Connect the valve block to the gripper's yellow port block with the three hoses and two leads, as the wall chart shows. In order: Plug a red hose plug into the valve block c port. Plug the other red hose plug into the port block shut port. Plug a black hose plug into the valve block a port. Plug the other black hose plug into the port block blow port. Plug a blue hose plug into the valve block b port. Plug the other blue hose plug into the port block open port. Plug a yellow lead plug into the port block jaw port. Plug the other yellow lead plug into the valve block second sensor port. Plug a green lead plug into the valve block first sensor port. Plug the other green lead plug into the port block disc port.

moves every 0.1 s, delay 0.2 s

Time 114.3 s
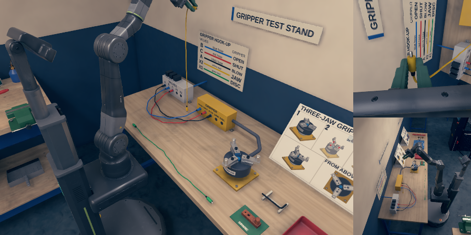C536 R519568561554569548448572454013e433587490

hold
hold
hold
hold
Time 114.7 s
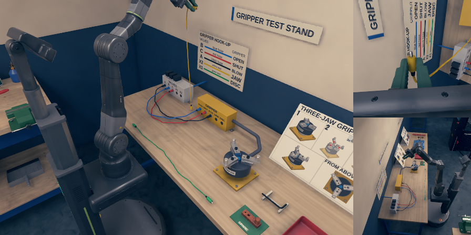C536 R519568561554569548448572454013e433587490

hold
hold
hold
hold
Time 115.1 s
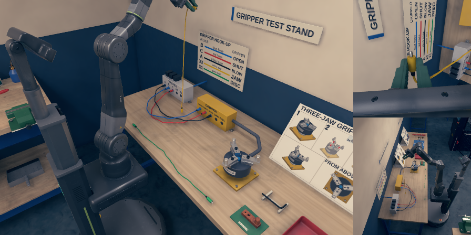C536 R519568561554569548448572454013e433587490

hold
hold
hold
hold
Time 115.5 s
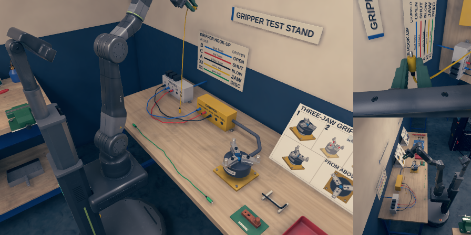C536 R519568561554569548448572454013e433587490

hold
hold
hold
hold
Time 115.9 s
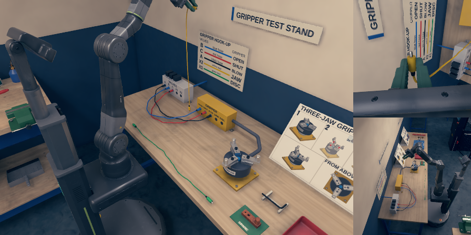C536 R519568561554569548448572454013e433587490

hold
hold
hold
hold
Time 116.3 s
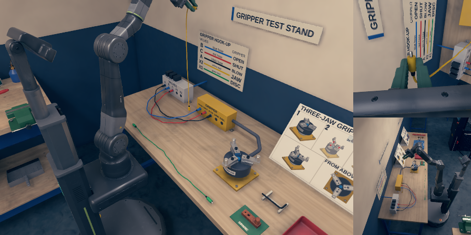C536 R519568561554569548448572454013e433587490

hold
hold
hold
hold
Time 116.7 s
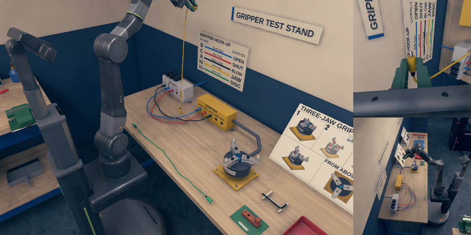C536 R519568561554569548448572454013e433587490

hold
hold
hold
hold
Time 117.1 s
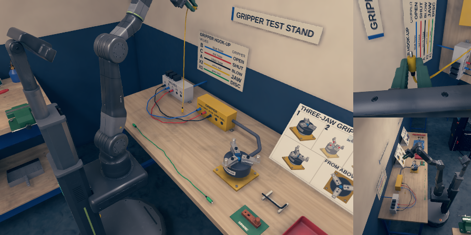C536 R519568561554569548448572454013e433587490

hold
hold
hold
hold
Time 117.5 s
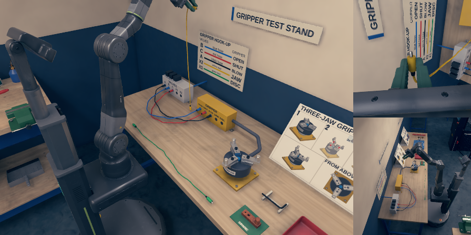C536 R519568561554569548448572454013e433587490

hold
hold
hold
hold
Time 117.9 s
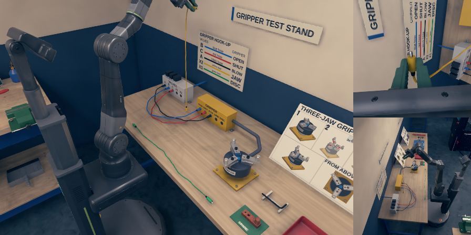C536 R519568561554569548448572454013e433587490

hold
hold
hold
hold
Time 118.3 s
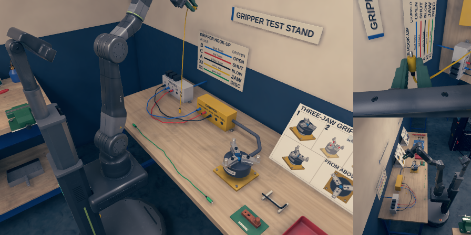C536 R519568561554569548448572454013e433587490

hold
hold
hold
hold
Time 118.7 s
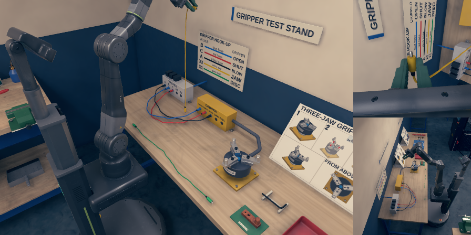C536 R519568561554569548448572454013e433587490

hold
hold
hold
hold
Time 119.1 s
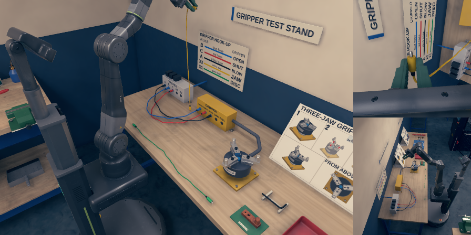C536 R519568561554569548448572454013e433587490

hold
hold
hold
hold
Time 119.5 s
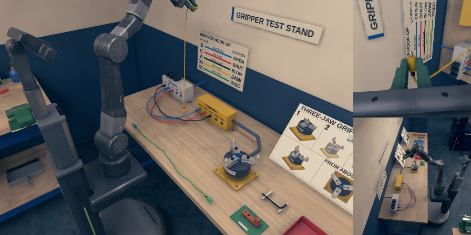C536 R519568561554569548448572454013e433587490

hold
hold
hold
hold
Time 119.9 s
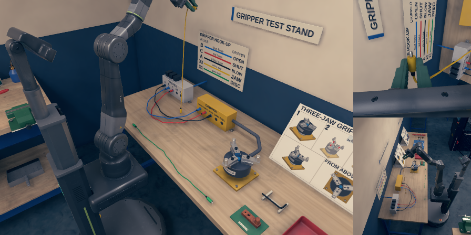C536 R519568561554569548448572454013e433587490

hold
hold
hold
hold
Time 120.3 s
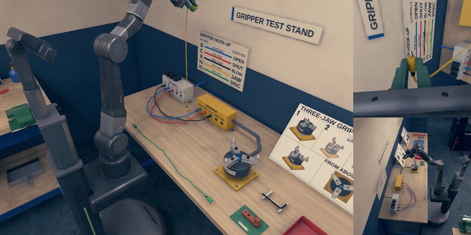C536 R519568561554569548448572454013e433587490

hold
hold
hold
hold
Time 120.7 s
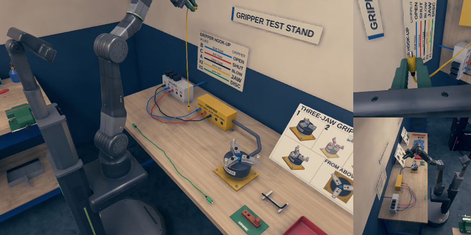C536 R519568561554569548448572454013e433587490

hold
hold
hold
hold
